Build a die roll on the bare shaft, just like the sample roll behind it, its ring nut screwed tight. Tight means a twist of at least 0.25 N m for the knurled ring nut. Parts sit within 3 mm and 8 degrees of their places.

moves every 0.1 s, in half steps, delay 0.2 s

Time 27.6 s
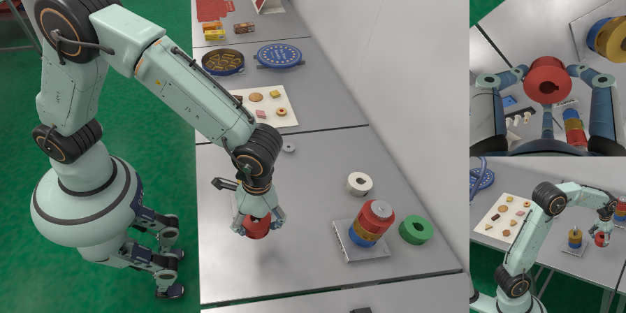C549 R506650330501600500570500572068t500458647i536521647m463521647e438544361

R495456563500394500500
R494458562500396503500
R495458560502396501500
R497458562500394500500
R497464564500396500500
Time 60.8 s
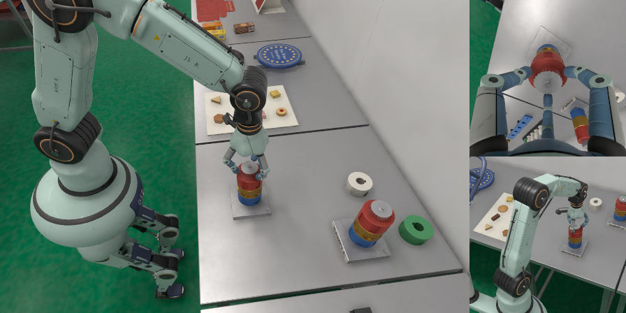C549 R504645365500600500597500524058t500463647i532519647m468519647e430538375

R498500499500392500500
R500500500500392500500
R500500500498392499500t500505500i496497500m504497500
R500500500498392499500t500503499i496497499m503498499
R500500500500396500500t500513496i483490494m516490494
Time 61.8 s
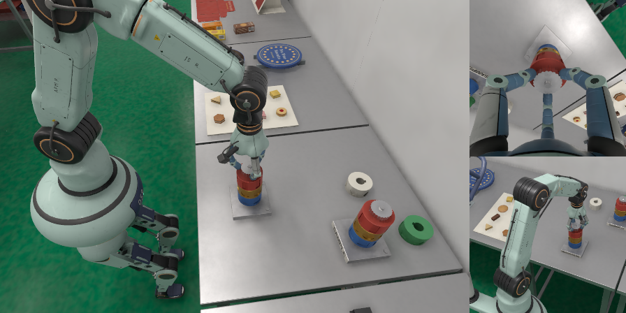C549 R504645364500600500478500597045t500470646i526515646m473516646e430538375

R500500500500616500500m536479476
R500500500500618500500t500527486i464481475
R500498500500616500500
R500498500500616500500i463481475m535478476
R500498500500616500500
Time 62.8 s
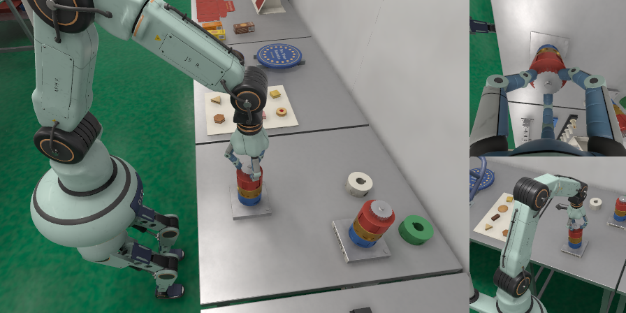C549 R504645365500600500593500464040t500473645i524513645m476515645e430538375

R498498499500618500500i463482475
R498498499500618500500
R498498499500618500500
R501498498500606500500i460486475m531475477
R501498498500594500500
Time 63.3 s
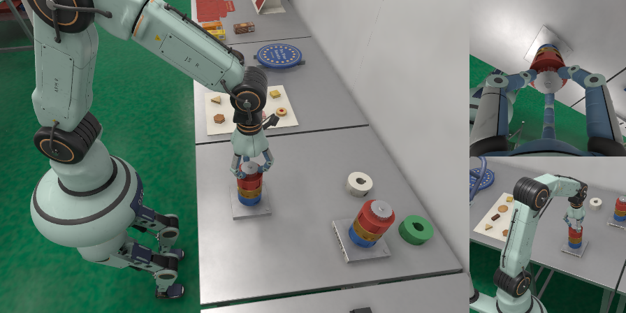C549 R504645365500600500511500401040t500472645i527511645m479517645e430538375

R501498498500576500500i458489475m528473478
R501498498500564500500i456491475
R498498499500538500500i456496475m525467476
Ri457500476m524463476
R496498499500506500500i456502476m522461476
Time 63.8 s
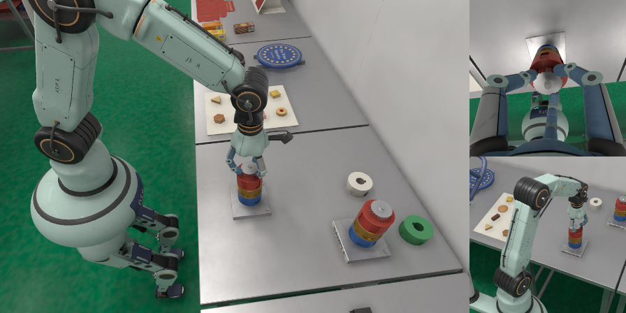C549 R505646365500600500443500418040t500473645i527503644m483523644e431538375

Ri456503477m522460476
Rt501522490i461498479m524466478
R496496499t500509497i484501495m510486495
Rt500499500i501500500m499500500
R497494500t500497500i502502500m497501500
R497490500t500501500i499501500m499500500
R497466500t500499500i499502500m498500500
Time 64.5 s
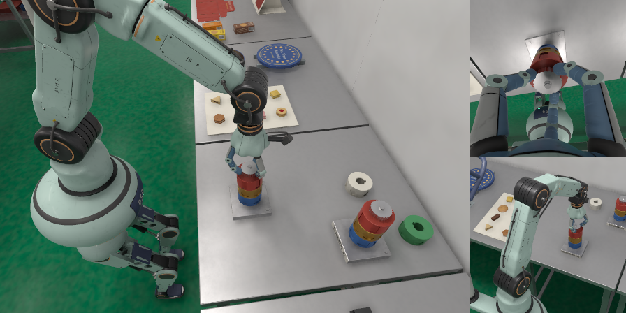C549 R504645365500600500441500419044t500470645i530502645m483525644e431538375

R494436501t500496500i503505500m495502500
R477406500t500481501i514516502m481504502
R458388497t500492501i503511502m490496502
R445402495t500486501i509515501m483500501
R445430492t500482500i514515500m480505500
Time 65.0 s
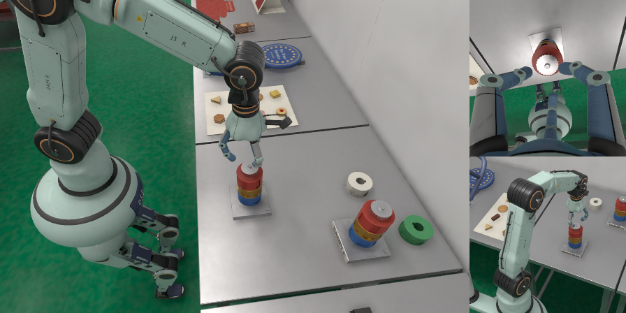C549 R501629365501600500440500420063t500459646i537512646m471527646e423534376

R465464495t500483500m481507500
R488488498t500490500m488505500
Rm495501500
hold
Ri501501500
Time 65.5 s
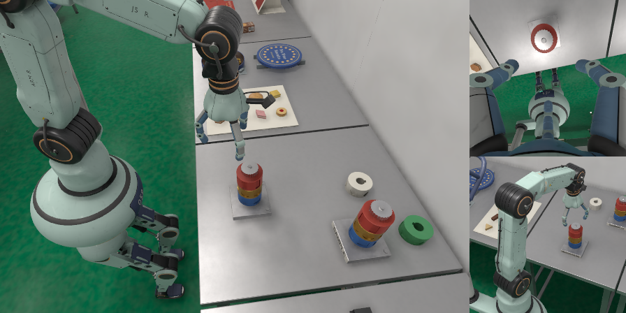C549 R492616363500600500440500420102t500441647i551529647m450530647e409530377

hold
hold
hold
hold
hold
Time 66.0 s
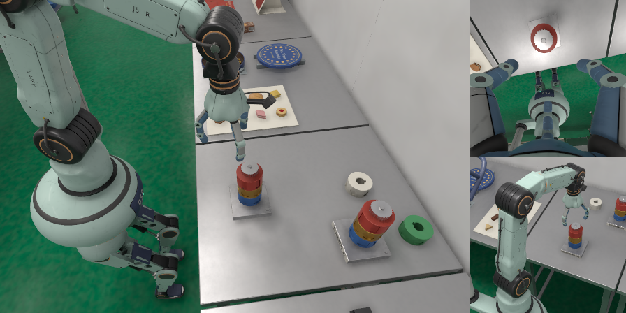C549 R492616363500600500440500420103t500440647i552529647m449530647e409530377

hold
hold
hold
hold
hold
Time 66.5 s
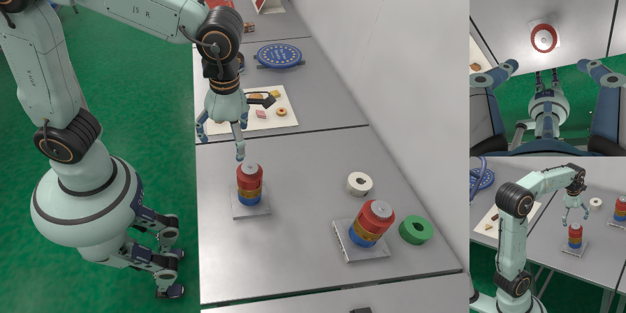C549 R492616363500600500440500420103t500440647i552530647m449530647e409530377

done
